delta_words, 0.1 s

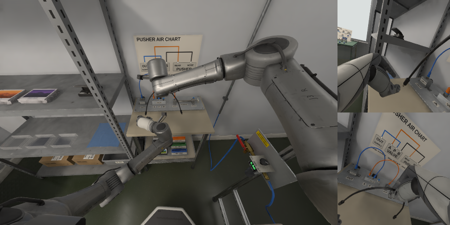R -37 379 574, 2 99 14, 17 -14 97, 0, tips 17 44 135, 18 55 135, 7 48 67, -11 46 60. L -165 555 522, -17 56 81, 97 25 3, 13, tips 15 -30 134, 17 -71 136, 7 -47 80, -11 -43 71. Base. Head 3 44. Camera 670, 0 70 72, 100 0 0

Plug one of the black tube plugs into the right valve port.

R right 0t502515495i503486495m500500500r500500500 L right 0 close 1t500500500i500500499m500500499r500500499 B503500498
